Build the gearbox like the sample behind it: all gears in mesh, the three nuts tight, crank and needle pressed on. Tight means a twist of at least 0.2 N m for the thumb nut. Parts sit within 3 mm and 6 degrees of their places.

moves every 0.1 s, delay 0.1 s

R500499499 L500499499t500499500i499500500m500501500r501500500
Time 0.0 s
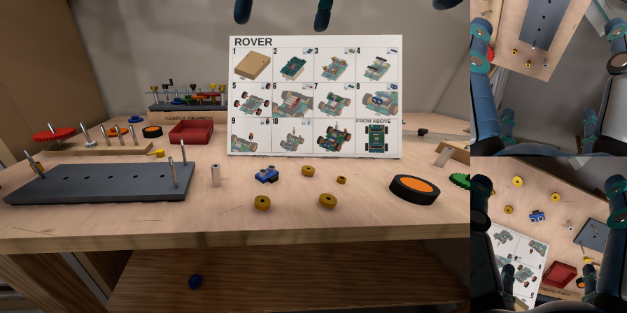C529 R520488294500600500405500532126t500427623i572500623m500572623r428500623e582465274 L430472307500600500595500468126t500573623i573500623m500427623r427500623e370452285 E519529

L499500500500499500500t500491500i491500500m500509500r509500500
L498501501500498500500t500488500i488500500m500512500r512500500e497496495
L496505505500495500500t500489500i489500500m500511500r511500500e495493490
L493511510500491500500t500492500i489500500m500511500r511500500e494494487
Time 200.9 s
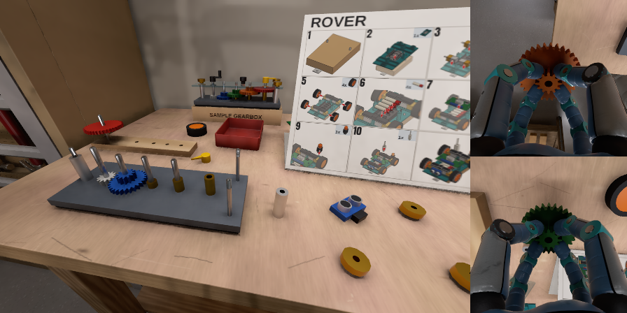C531 R629525270501600500437500578019t500484622i516500622m500516623r484500623e634429211 L397511303500600500574500567019t500516623i516500623m500484623r484500622e359467242 E495531

R468488516500493501500m499476486 Lt501490495i484498492m506519490r515496493
R466488517500492501500m499476486 Lt501490495i484498492m506518490r515496493
R465489517500492500500m498476486 Lt501490495i484498492m506518490r515496492
R465489518500492500500m498476486 Lt501490495i484498492m506519490r515496492
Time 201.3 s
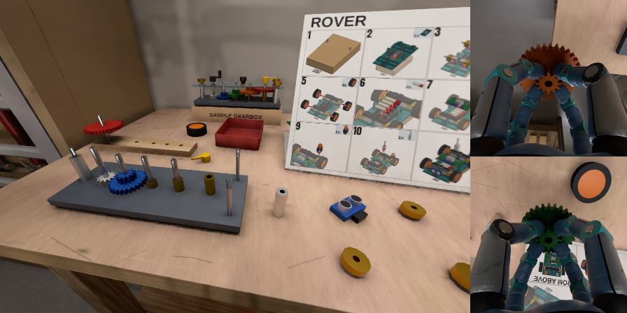C531 R615520277500600500429500571019t500484622i516500622m500516623r484500623e637432215 L397511303500600500574500567019t500516623i516500623m500484623r484500623e359467242 E495531

R465490519500492500500m498476486 Lt501490495i484498492m506519490r515496493
R465491519500491500500m498476486 Lt501490495i484498492m506518490r514496493
R464491518500491500500m498476486 Lt501490495i484498492m506518490r514496493
R464491517500491501500m498476486 Lt501490495i484498492m506519490r515496492
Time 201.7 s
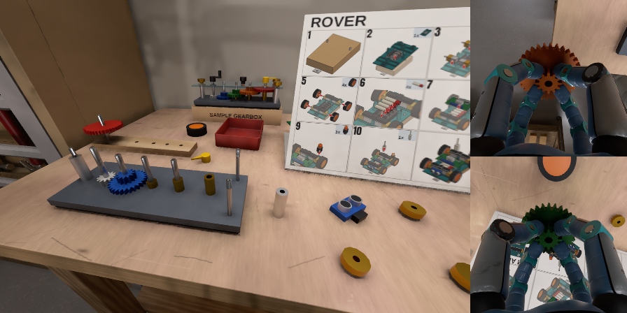C531 R599516285501600500421501561019t500484622i516500622m500516623r484500623e643441229 L397511303500600500574500567019t500516623i516500623m500484623r484500623e359467242 E495531

R463493514500491501500m498476486 Lt501490495i484498492m506519490r515496493
R462494511500491500500m498476486e496528547 Lt501490495i484498492m506518490r515496492
R461496508500490500500m498476486e491525548 Lt501490495i484498492m506518490r515496492
R460498506500489500500m498476486e486524548 Lt501490495i484498492m506519490r515496493
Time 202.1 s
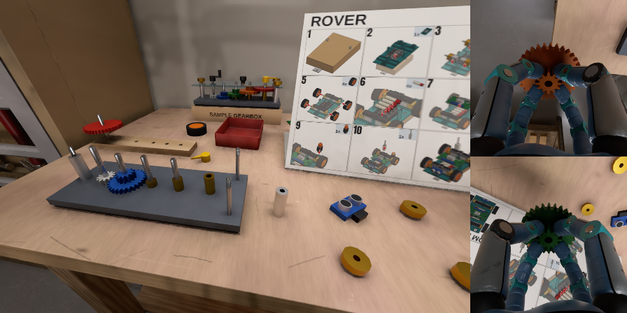C531 R583513291501600500413501549019t500484622i516500622m500516623r484500623e644455249 L397511303500600500574500567019t500516623i516500623m500484623r484500623e359467242 E495531

R460500505500489500500m498476486 Lt501490495i484498492m506519490r514495493
R460499506500489500500m498476486 Lt501490495i484498492m506518490r514495493
R460498506500489501500m498476486 Lt501490495i484498492m506518490r515495492
R460498506500489501500m498476486 Lt501490495i484498492m506519490r515495493
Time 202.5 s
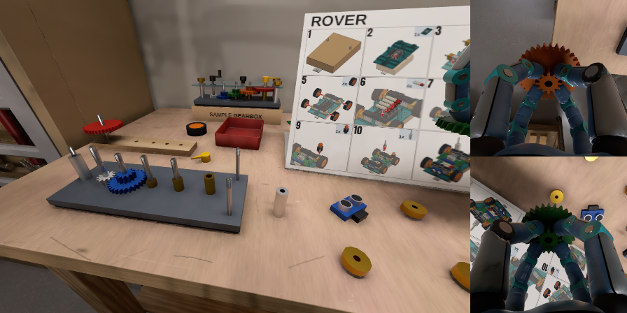C531 R565513294501600500406501534019t500484622i516500622m500516623r484500623e635465270 L397511303500600500574500567019t500516623i516500623m500484623r484500623e359467242 E495531

R459498506501489500500m498476486 Lt501490495i484498492m506519490r515495493
R459499506501489500500m497476486 Lt501490495i484498492m506518490r514495492
R472499504500493500500m497476486 Lt501490495i484498492m506518490r515495492
R490498501500497500500m497476486r525500484 Lt501490495i484498492m506519490r515495492
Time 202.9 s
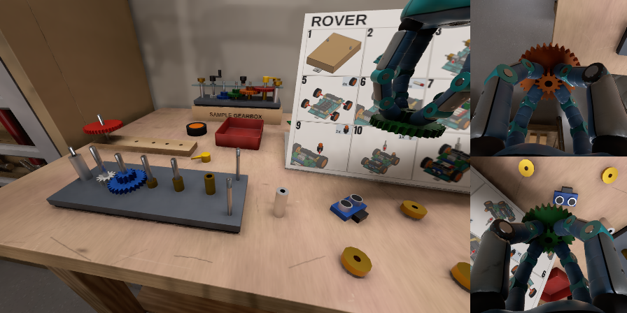C531 R548514297500600500402500518018t500484622i516500622m500516623r484500623e621470287 L397511303500600500574500567019t500516623i516500623m500484623r484500622e359467242 E495531

R500498499m497476486 Lt501490495i484498492m506518490r514495493
Rm497476486 Lt501490495i484498492m506518490r514495493
R499498499m497476486 Lt501490495i484498492m506518490r514495493
R487499501500496500500m497476486 Lt501490495i484498492m506518490r514495493
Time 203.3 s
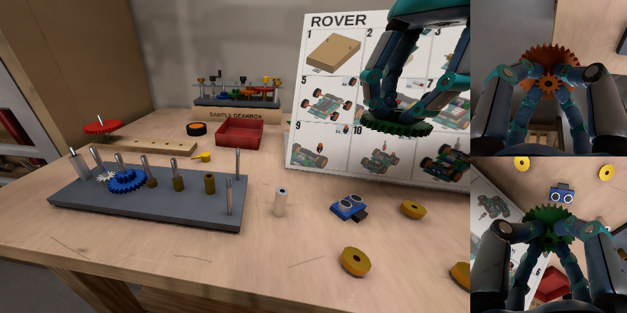C531 R547514297501600500401500517018t500484622i516500622m500516623r484500623e618471289 L397511303500600500574500567019t500516623i516500623m500484623r484500622e359467242 E495531

R471499503500492500500m497476486 Lt501490495i484498492m506518490r514495493
R462498504500489500500t499515492m497476486 Lt501490495i484498492m506518490r514495493
R461498503500488500500t499515492m497476486 Lt501490495i484498492m506518490r514495493
R463499502500489501500t499515492m497476486 Lt501490495i484498492m506518490r514495493
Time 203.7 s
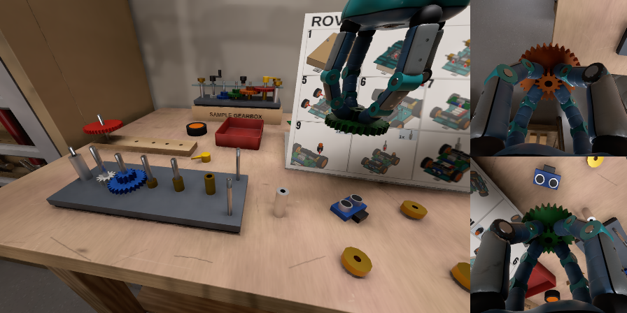C531 R534514298501600500400501504018t500484622i516500622m500516623r484500623e608472295 L397511303500600500574500567019t500516623i516500623m500484623r484500622e359467242 E495531

R464499502500489501500t499515492m497476486 Lt501490495i484498492m506518490r514495493
R464500502500488500500t499515492m497476486 Lt501490495i484498492m506518490r514495493
R464500501501488500500t499515492m497476486 Lt501490495i484498492m506518490r514495493
R463499500501488500500t499515492m497476486 Lt501490495i484498492m506519490r514495493
